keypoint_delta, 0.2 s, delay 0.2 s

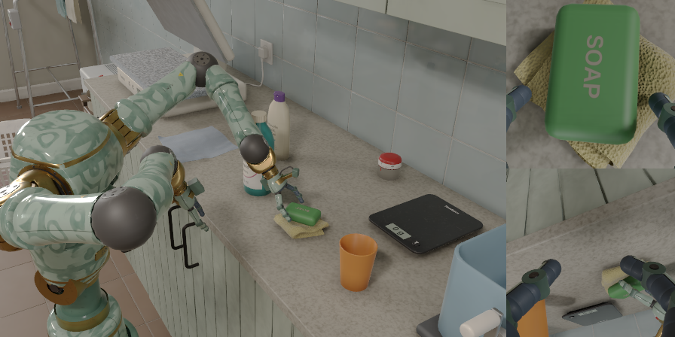R -104 597 881, 41 88 23, -24 -14 96, 33, tips 0 -22 97, 0 22 97. L 96 664 1025, 55 81 -20, -44 8 -90, 66, tips 0 39 96, 0 -38 97. Camera 707, 0 48 88, 100 0 0

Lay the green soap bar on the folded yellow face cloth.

R500500500500500496498499504t500500500i500500500 L491439504502499504498500496t500500500i500500500
